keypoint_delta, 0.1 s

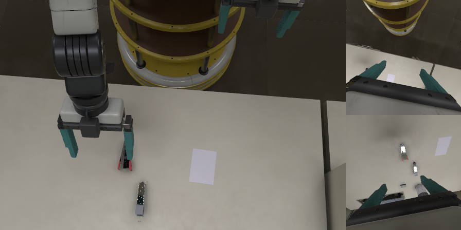R -151 722 151, -2 91 -42, 100 0 -4, 110. L 164 610 388, 0 100 0, 100 0 -8, 110. Camera 915, 0 95 31, 100 0 0

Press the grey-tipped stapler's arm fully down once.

done
